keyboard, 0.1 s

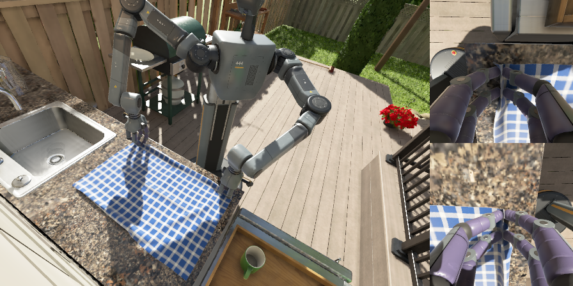R -311 844 820, 1 100 0, 50 0 86, 0, tips 22 -5 176, 22 13 177, -22 11 177, -22 -8 176. L 183 843 534, 0 100 0, -51 0 -86, 0, tips 22 8 177, 22 -11 178, -22 -8 177, -22 12 177. Camera 864, 10 69 71, 99 -14 0

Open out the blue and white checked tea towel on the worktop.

L> x1
